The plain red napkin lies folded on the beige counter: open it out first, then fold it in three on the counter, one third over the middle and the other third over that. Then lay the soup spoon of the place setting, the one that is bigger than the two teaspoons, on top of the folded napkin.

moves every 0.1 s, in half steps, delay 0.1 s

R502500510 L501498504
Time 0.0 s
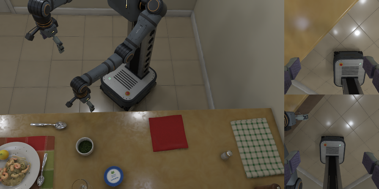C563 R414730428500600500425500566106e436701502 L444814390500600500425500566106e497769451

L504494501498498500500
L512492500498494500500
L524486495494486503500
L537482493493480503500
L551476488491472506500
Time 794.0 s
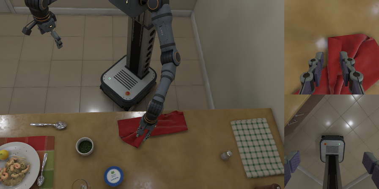C563 R414722428500600500425500566106e436692502 L524802342480594471415499552030e559757438

L453524479493540503500
L462520483494532503500
L471514489494524501500
L481508496
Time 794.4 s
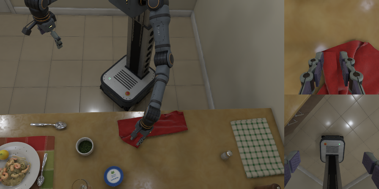C563 R413722428500600500425500566106e436692502 L517807338473592473428499569030e550756434

L490502502498508500500
hold
L499498504
hold
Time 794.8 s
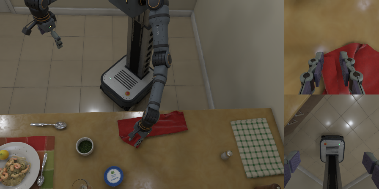C563 R414722428500600500425500566106e436692502 L515808337471592474431499573030e547755433

hold
hold
L496496511500496498470
L491498518500490498500
L485502527499484496500
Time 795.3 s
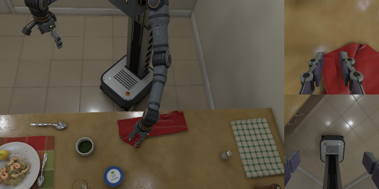C563 R414722428500600500425500566106e436692502 L515808337471592474431499573030e547755433

L482508534497476496500
L481518536497470496500
L482528534497466496500
L487536525499472496500
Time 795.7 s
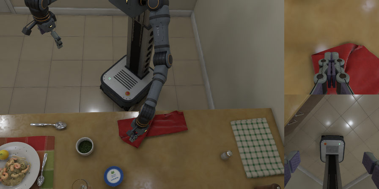C563 R414722428500600500425500566106e436692502 L513809341476592470424501565000e549760437

L492538514499480496500
L495536507
L499532504
L501522504500498500500
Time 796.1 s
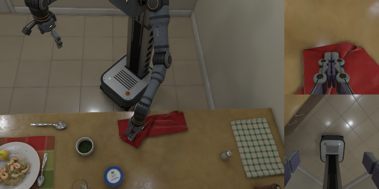C563 R414722428500600500425500566106e436692502 L511815344482593467416503555000e549764440

hold
hold
hold
hold
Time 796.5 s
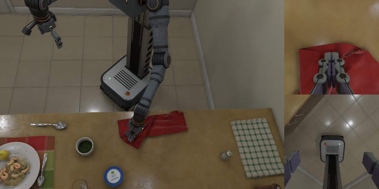C563 R414722428500600500425500566106e436692502 L511818344482593467416503554000e548764440

hold
hold
L498498502
hold
hold
L498498502
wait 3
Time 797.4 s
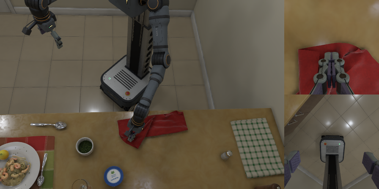C563 R414722428500600500425500566106e436692502 L511818343482593467416503554000e547764440

L498500502
L498502502
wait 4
L515500495500500502535
L528500486
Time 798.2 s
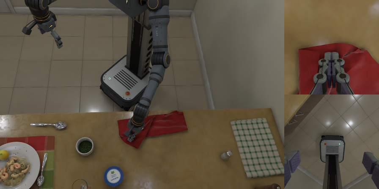C563 R414722428500600500425500566106e436692502 L511818343482593467416503554000e547764440

L530500486
hold
hold
L504502501
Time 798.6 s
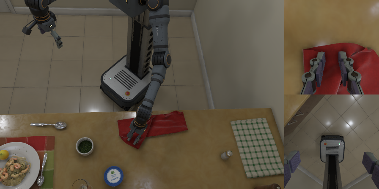C563 R414722428500600500425500566106e436692502 L514818341481592467416502554033e548763439

hold
hold
hold
hold
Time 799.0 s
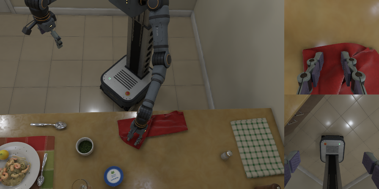C563 R414722428500600500425500566106e436692502 L514818341481592467416502554035e548762438

L513506493502500500531
L524510485
L524510485
L517510491500500500500
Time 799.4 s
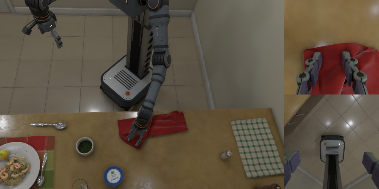C563 R414722429500600500425500566106e436692502 L515818340481593468416501554044e547761437

hold
hold
hold
L503502504500500498497
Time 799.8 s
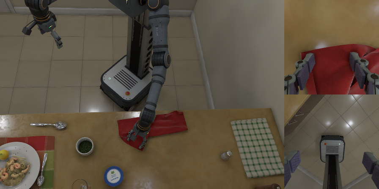C563 R414722428500600500425500566106e436692502 L517819339480593468416500554067e547760436

L503502504500500498509
hold
L503504504
hold
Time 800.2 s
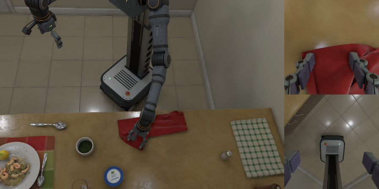C563 R414722428500600500425500566106e436692502 L517819339480593468416501554066e547760436

hold
L509510494500500500523
L516514487
L516512487
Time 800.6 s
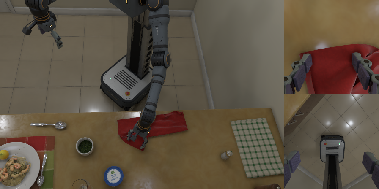C563 R414722428500600500425500566106e436692502 L518819338480593468416500554082e547760436

hold
hold
L505502503
hold
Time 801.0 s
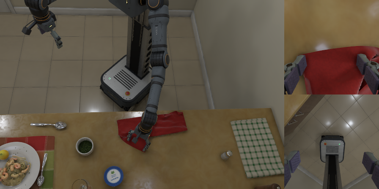C563 R413722428500600500425500566106e436692502 L519820336479593468416500555090e545757434

hold
L509508496500500498514
L513514493
L513514493
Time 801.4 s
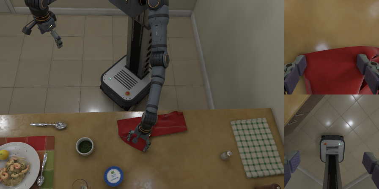C563 R414722429500600500425500566106e436692502 L520820336479593468416500555091e544757434

hold
L504502499498500498500
hold
L501500504
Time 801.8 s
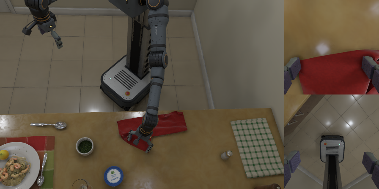C563 R414722428500600500425500566106e436692502 L521822335480593469416500555106e542755433

L501500504
hold
hold
L501488504
L501476504
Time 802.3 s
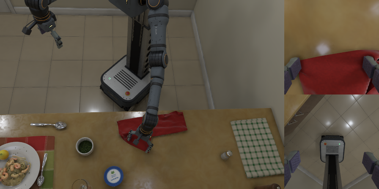C563 R414722428500600500425500566106e436692502 L521822335480593468416500555106e542755433

L503460504
L503450504
L501456506
hold
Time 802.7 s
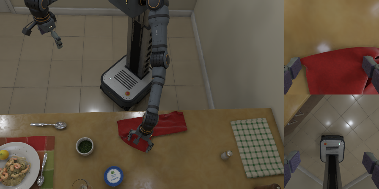C563 R414722428500600501425500566106e436692502 L521817334480593468416501555105e544756433

hold
hold
L501496504
hold
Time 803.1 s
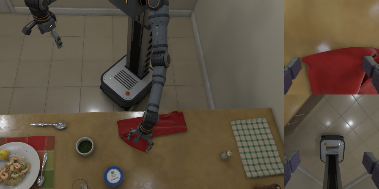C563 R414722428500600500425500566106e436692502 L521815334480593468416501555105e545756434

hold
hold
L501494506
L502494508
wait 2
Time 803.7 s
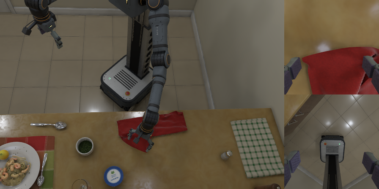C563 R414722428500600500425500566106e436692502 L521815334480593468416501555105e546756434

hold
hold
L503488504498502500460
L506478501496504503460
L514468497495506505460
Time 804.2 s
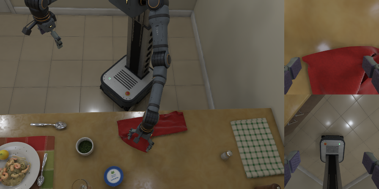C563 R414722428500600500425500566106e436692502 L521815335480593468416501555105e546756434

L519464494491510508500
L527470491490512512500
L530478488486514513500
L532494488486514513500
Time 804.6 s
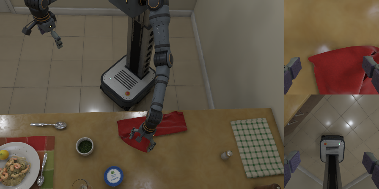C563 R414722428500600500425500566106e436692502 L523811333476591466419501558105e550755434

L530506488486514511460
L525516491488512511460
L521518494489510508467
hold
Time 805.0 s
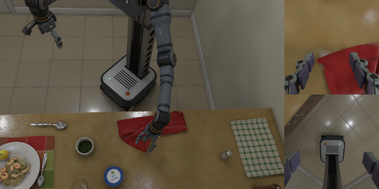C563 R414722428500600500425500566106e436692502 L528811331467587462423499564058e553754434

hold
hold
L501498506
hold
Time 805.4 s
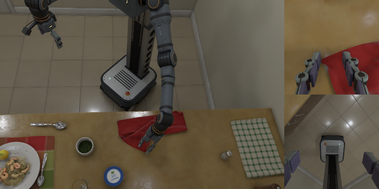C563 R414722428500600500425500566106e436692502 L530813330464585460425500566040e554754434

hold
hold
hold
L499496504
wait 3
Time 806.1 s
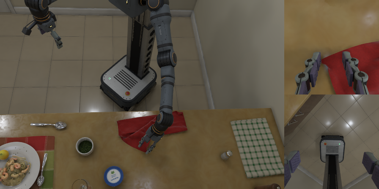C563 R414722428500600500425500566106e436692502 L530813330465585460425500566040e553753434

hold
L501498506
L505500505
L507506505
L509510504
L507516505
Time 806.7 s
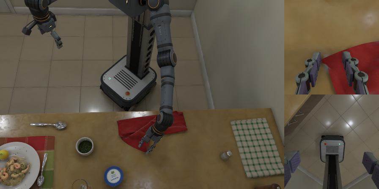C563 R414722428500600500425500566106e436692502 L530814330465585460425500566040e553753434

L503518506
L501516506
L501512506
hold
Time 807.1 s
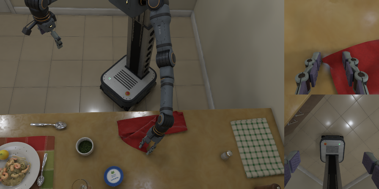C563 R414722428500600500425500566106e436692502 L531817330464585461425499566040e551752433

hold
L499498506
hold
hold
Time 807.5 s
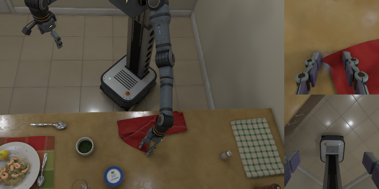C563 R414722428500600500425500566106e436692502 L531818329464585460425500566040e551752432

hold
hold
L499500506
hold
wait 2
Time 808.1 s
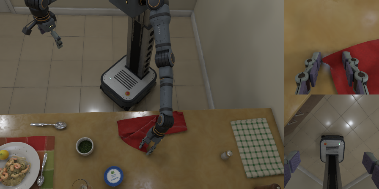C563 R414722428500600500425500566106e436692502 L531818329464585460425499566040e550751432

L494500511500500500481
L487500517
L485500519
hold
hold
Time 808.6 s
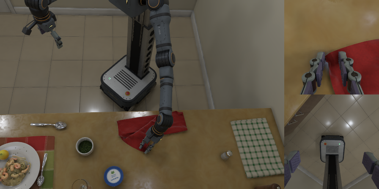C563 R414722428500600500425500566106e436692502 L529818331464585460425499566020e552754434

hold
L499500506
hold
hold
hold
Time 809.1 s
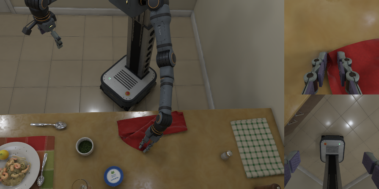C563 R414722428500600500425500566106e436692502 L529818331464584460425499566021e553755434

L494500511500500498490
L489500516500500498490
L487500517500500500490
L490500514500500500490
L496500509500500500495
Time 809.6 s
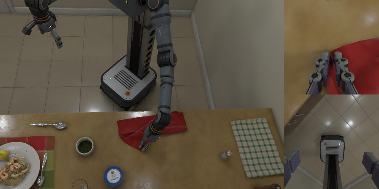C563 R414722428500600500425500566106e436692502 L528818332465585460425500566011e554756436

L499500506500500500494
L499500506500500500494
hold
hold
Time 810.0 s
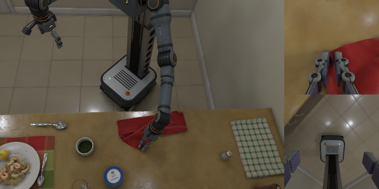C563 R414722428500600500425500566106e436692502 L527818333464585460425499566011e554757436

hold
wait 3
L501494506
L500488508
L496478511
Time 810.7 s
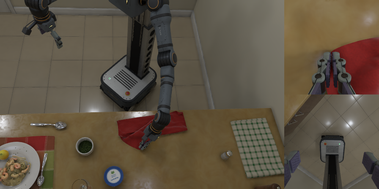C563 R414722428500600500425500566106e436692502 L527818333464585460425499566003e554757436

L492468514
L489460518500500498500
L486456523499502496500
L483456526499502494500
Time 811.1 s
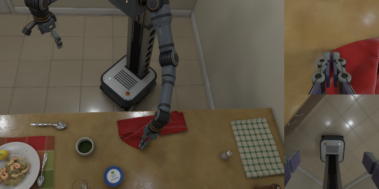C563 R414722428500600500425500566106e436692502 L526815334465585460425500566003e558758438

L479456527498504492500
L477458527500504490500
L473460530500504488500
L473464530499504486500
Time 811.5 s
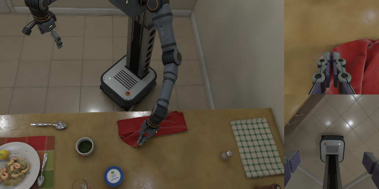C563 R414722428500600500425500566106e436692502 L523809337467586460426503567003e562759440

L472468532499506486500
L472468532499506484500
L470470532499508484500
L468472535499508482500
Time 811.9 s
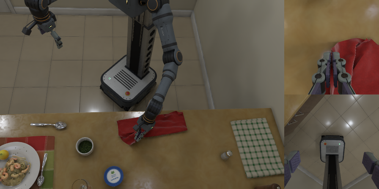C563 R414722428500600500425500566106e436692502 L519804341473588461428509569003e563759441

L466476537498508480500
L464480537498508480500
L464486537498508480500
L464492537498508480500
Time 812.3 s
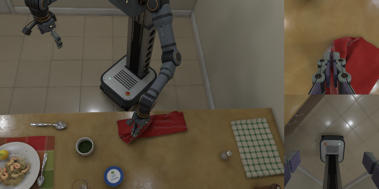C563 R414722428500600500425500566106e436692502 L514800346480590461432516571003e561761442

L464500537498508480500
L464506537498508480500
L466512537498508480500
L466516537498508480500
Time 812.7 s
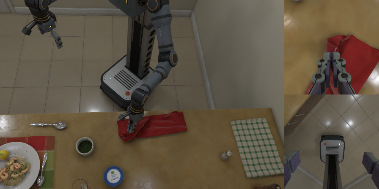C563 R414722428500600500425500566106e436692502 L509800351488591460437524574003e557765443

L466520537498508480500
L468522535499506482500
L470526534499506482500
L472528532499506484500
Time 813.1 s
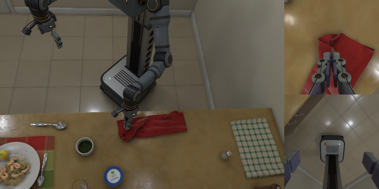C563 R414722428500600500425500566106e436692502 L504803356496591460443531576003e551770445

L474530532499506484500
L473530530499506484500
L473532530499506484500
L475530527499506484500
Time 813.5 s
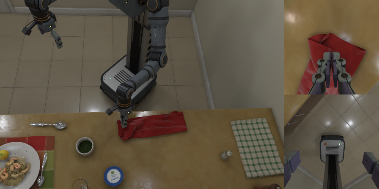C563 R414722428500600500425500566106e436692502 L500808360502591459448536578003e545774449

L478526525500504488500
L483520520500502490500
L487514517
hold
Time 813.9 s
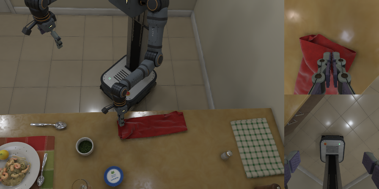C563 R414722428500600500425500566106e436692502 L496813364508591459453540579003e539777452

L495502507500500498500
hold
hold
hold
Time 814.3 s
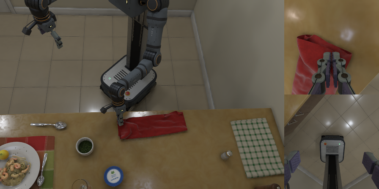C563 R414722428500600500425500566106e436692502 L495814365509591459454540579003e537778453

hold
hold
L502498502
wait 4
L496500503505500503500
L493502503507498507500
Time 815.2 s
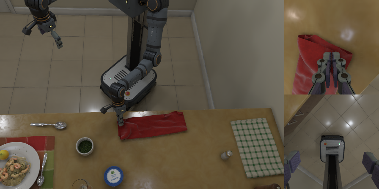C563 R414722428500600500425500566106e436692502 L495814365509591459454540579003e537778453

L489502504512496510500
L487502505512496510500
L491500504510496508500
hold
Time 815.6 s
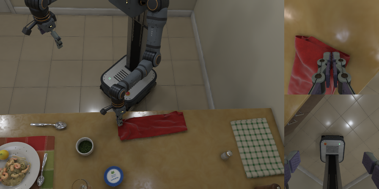C563 R414722428500600500425500566106e436692502 L494815365506593464451534580003e537777451

hold
hold
hold
L494494509500500500518
L490492514
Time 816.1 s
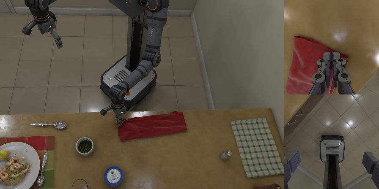C563 R414722428500600500425500566106e436692502 L494815365505594466450531580003e536776451

L489492514
hold
hold
hold
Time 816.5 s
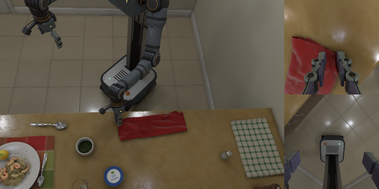C563 R414722428500600500425500566106e436692502 L492814366505594466450531580021e535777451

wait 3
L502498502504502501500
L504500499509504504500
L507500497516506507500
L507502495522506510500
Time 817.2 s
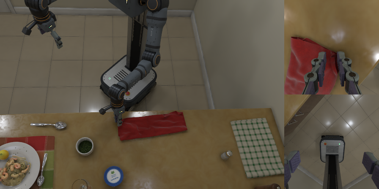C563 R414722428500600500425500566106e436692502 L492815366504595469450529582021e536776451

L507504497529508513500
L506504499534510516500
L503502504534510516500
L499500506532510516500
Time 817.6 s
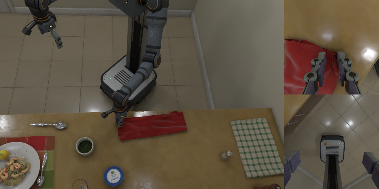C563 R414722428500600500425500566106e436692502 L493816365496598483452513587021e536772446

L493500518522506510500
L485500529513504506500
L481498540
L478498545
